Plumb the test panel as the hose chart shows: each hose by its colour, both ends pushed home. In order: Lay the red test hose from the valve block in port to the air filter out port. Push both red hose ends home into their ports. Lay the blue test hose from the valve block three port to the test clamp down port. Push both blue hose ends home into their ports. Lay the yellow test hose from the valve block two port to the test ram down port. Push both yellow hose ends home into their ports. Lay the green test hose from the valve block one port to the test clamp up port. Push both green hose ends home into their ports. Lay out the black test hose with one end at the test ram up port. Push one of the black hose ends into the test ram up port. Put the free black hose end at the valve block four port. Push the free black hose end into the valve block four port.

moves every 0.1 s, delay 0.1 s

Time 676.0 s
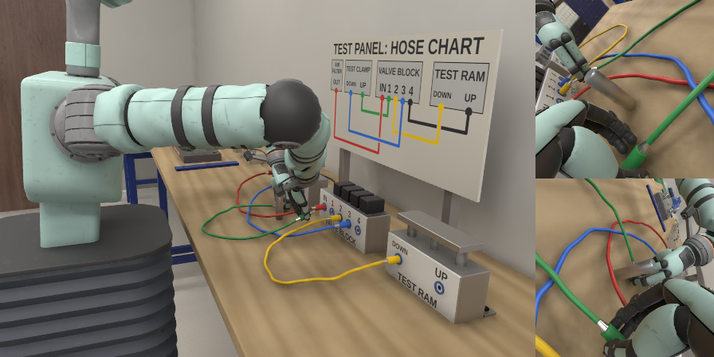C516 R516597488535593511474498596008t512528605i519549605m505549605e500523396 L507604527498600502471498596026t513480604i520441605m506442605e433564582

L499500499
hold
L499500500
Lt501500500
Lt501500501
hold
Lt500499500i500502500m500502500
L499501500t500495500i500505500m500504500
Lm500504500
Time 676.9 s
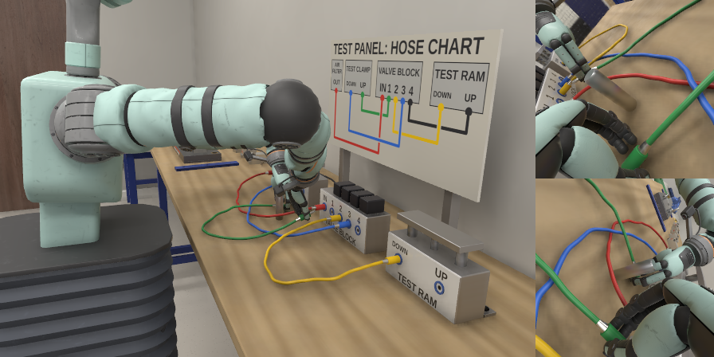C516 R516597488535593511474498596008t512528605i519549605m506549605e500523396 L507604527498600502471498596025t513480604i520443605m506442605e433564582

Li500505500m500504500
L499502499t500495500i500505500m500505500
Lt500494500i500505500
Li500505500m500505500
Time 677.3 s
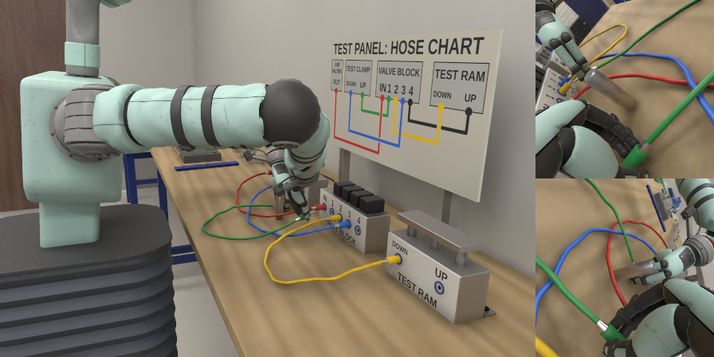C516 R516597488535593511474498596008t512528605i519549605m506549605e500523396 L507604527498600502471497596017t513478605i520449605m506448605e433564582

Lt500492499i500505500m500505500
Lt500491499i500505500m500505500
Lt500491499i500506500m500505500
Lt500495499i500504500m500503500
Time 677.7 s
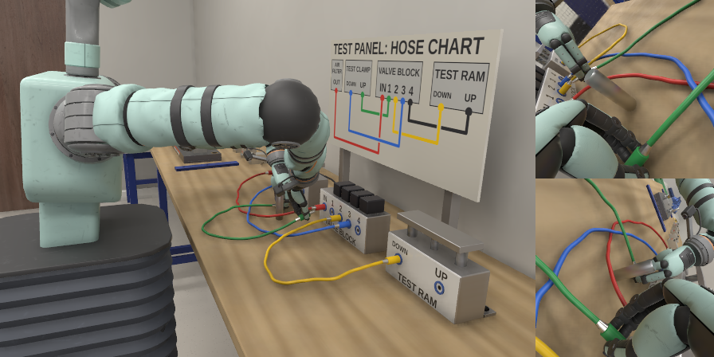C516 R516597488535593511474498596008t512528605i519549605m506549605e500523396 L507604527497600502471497596011t513478606i521454606m506453605e433564582

Lt501488497i499504498m499502498
Lt501481494i498506496m499505496
Lt502476492i497507496m499507496
hold
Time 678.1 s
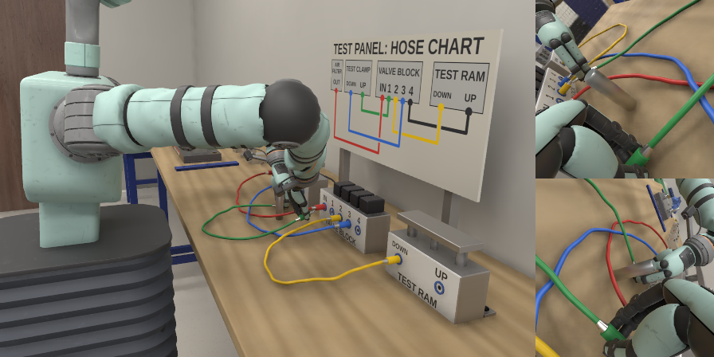C516 R516597488535593511474498596008t512528605i519549605m506549605e500523396 L507604527497600502471497596009t512477605i520456606m505455604e433564582

Lt502477493i498508497m500507497
Lm500508497
L499500498500500499500
L498493498501500495500
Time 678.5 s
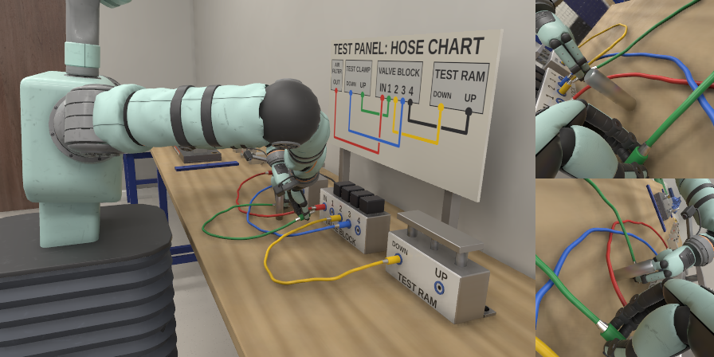C516 R516597488535593511474498596008t512528605i519549605m506549605e500523396 L507604527498600502471497596008t512475605i521456606m506454605e433564582

Rt503519493i499491497m499489494 L497485498503500489500
L495482498505500486500
L493483499505500485500
L494485498504500486500i497509496m498510495
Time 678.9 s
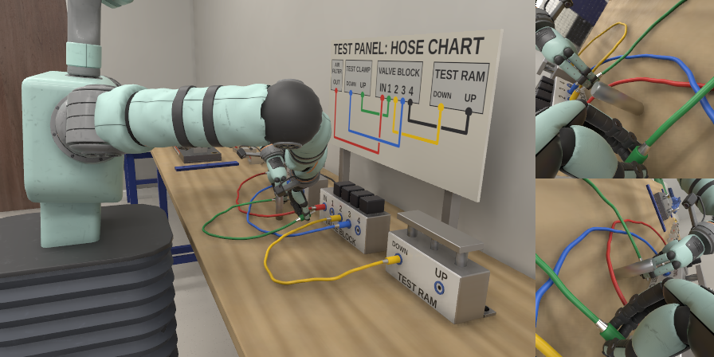C516 R516597488535593511474498596008t513528605i520549606m507548605e500523396 L507598527514599508471496596008t512475605i521455606m506453606e430564585

L495488498503500489500
L497493499502500493500
hold
hold
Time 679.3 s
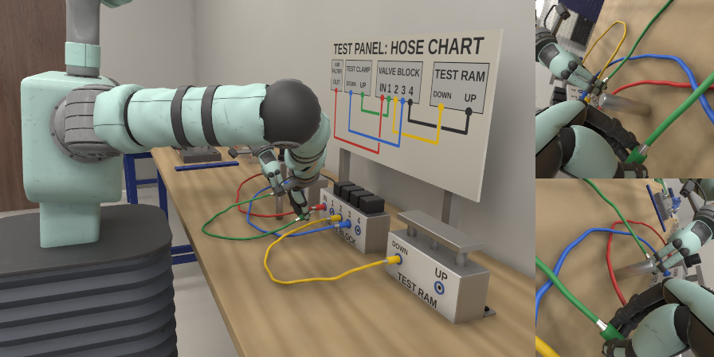C516 R516597488535593511474498596008t513528605i520549606m507548605e500523396 L506594527529595512470497595007t512475605i521455606m504454605e425564588

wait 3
L499499500
hold
L499499500
hold
hold
R507500502500501500500t503521492 L505500502t503478492i497510496
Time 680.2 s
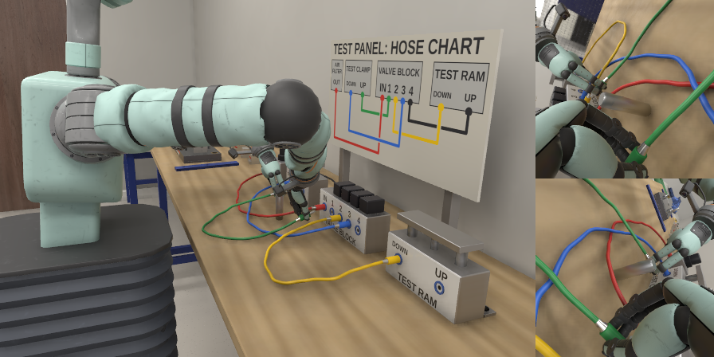C516 R516597488535593511474498596008t513528605i520549606m507548605e500523396 L506594527528595512470497595007t512475605i521455606m504454605e425564588

R515502505500503501500m498489494 L513502505500499500500t503477491i497511495m500511494
R519502507499504505500t503522491i498490496 L517503506501498498500
R520500507498503509500 L516502506501499497500
R515497504498502510500 L512499505499500501500
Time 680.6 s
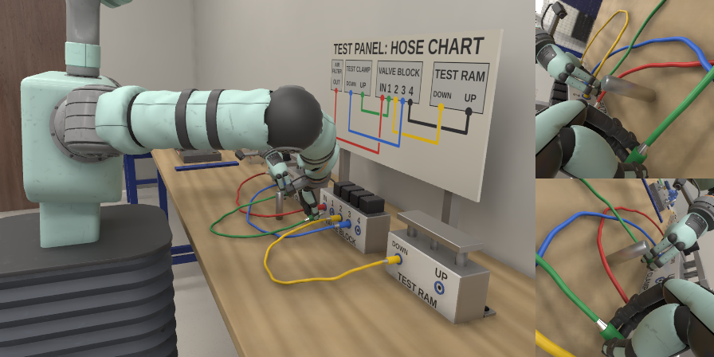C516 R523598490530595508478498598008t514528605i520549606m507548605e501525399 L512596529530595513469497595007t512475605i521456605m505454605e427565586

R510495502497501509500 L509496504498499506500
R505497502498500506500 L505497502498499506500
R501500502499500504500 L503499499498500504500
R500498501499501504500 L501497500499500504500
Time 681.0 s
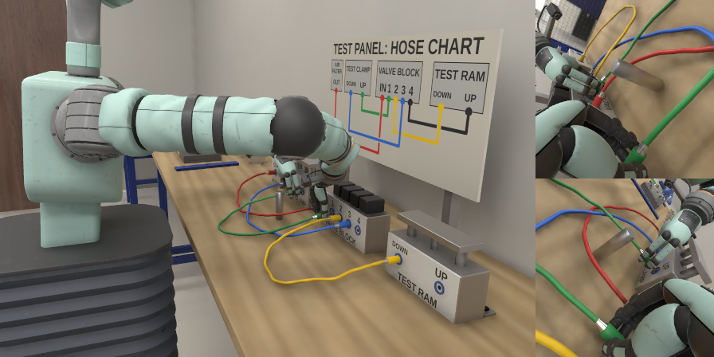C516 R526598492518598505479499598008t514528605i520549606m507548605e502529404 L516596530523597510469497595007t512475605i521456605m505454605e431563585

R501495499499501504500 L501495502499500504500
R501496500498500504500 L501496502499500504500
R501499501498500503500 L501498500499500504500
R501499500
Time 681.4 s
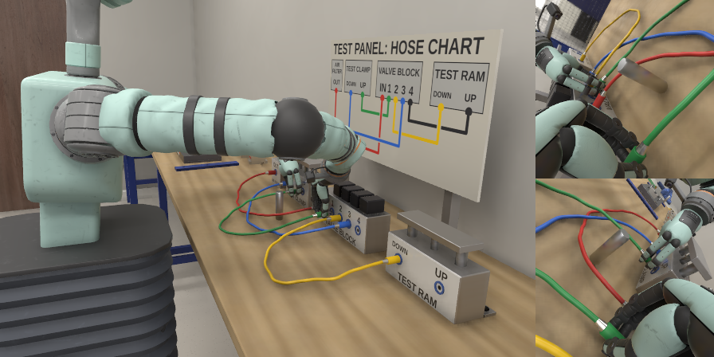C516 R526597492511599502480500598008t514528605i520549606m507549605e502530406 L516595531517598508469497595007t513474605i521456605m505454605e434561584

hold
R500498499500500500500
hold
L500499500
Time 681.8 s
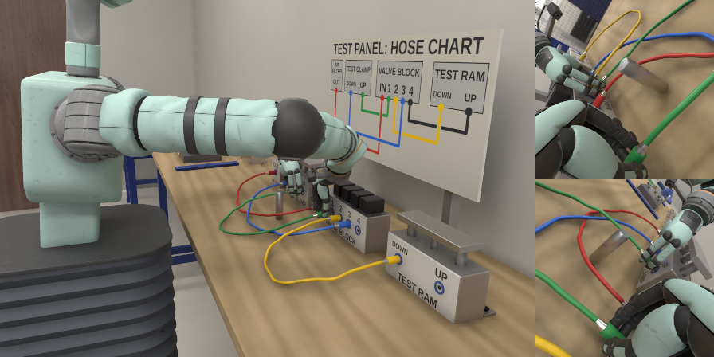C516 R527597492510599502479500598008t514528605i521549606m507549605e503530407 L516595531515598508469497595007t513474605i521456605m505454605e434561583

hold
R501499500500500502500 L501499499499500502500
R503499501499500504500 L502499499499500504500
R504497501499500504500t501521492m498488494 L502497500499500504500
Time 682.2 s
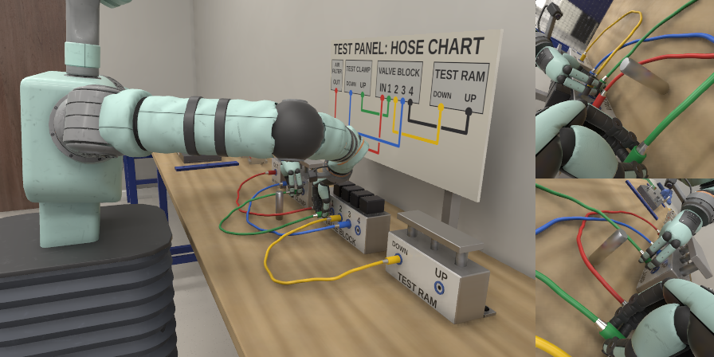C516 R527597492508600502479500598008t514528605i521549606m507549605e503530407 L517595531513599507469497595007t513474605i521456605m505454605e435560583

R504496500499500503500 L502496501498500504500
R503496499499501502500 L501497502
R503497498499501501500 L501497503500499501500
R503499499 L502499502
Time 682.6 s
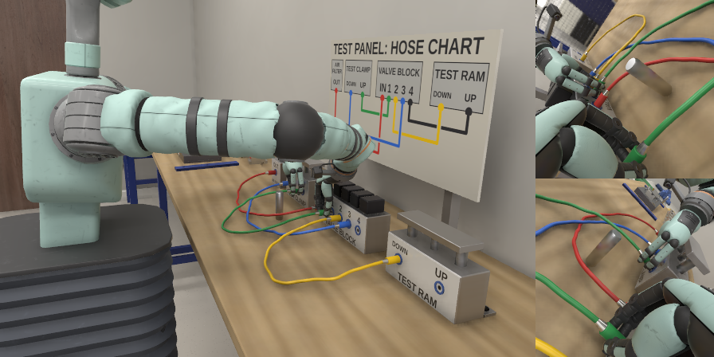C516 R528596492503600500480500598008t513528605i521549606m507550605e503531409 L517595531509599505469498595007t513474605i521456605m505454605e437559582

R503501501 L503501501
R503500501 L503500501500500500500
R503498501
R502498500 Lt501478492i496512495
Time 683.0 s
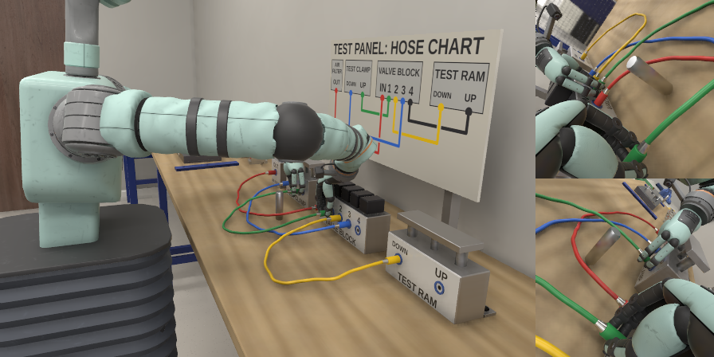C516 R528596492503600500480501598008t513528605i521549606m507550605e503532411 L518595531508600505469497595006t513474605i521456605m505454605e438559581

hold
R501499500500500500500
hold
hold
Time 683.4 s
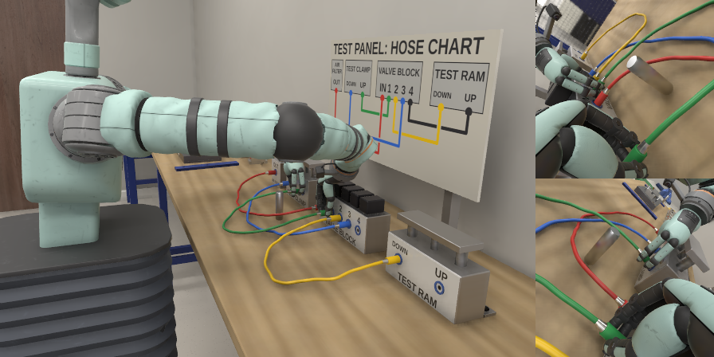C516 R528596492503600500479501598008t513528605i521549606m507549605e503532411 L518595531508600505469497595006t513474605i522456605m505454605e438559581

R500498499500500499500t502516494i498493497m498490495 L500498501t500483495i496509496m500508496
R498499498500499498500t501505498i499498499m499496498 L498499500t500494499i498503499m500503499
R494500497501498496500t500499500i500501500m500501500 L495499499500501500500t500501500i500499500m500499500
R489500496502498494500t500499500i500501500e499495490 L490499498i501498500
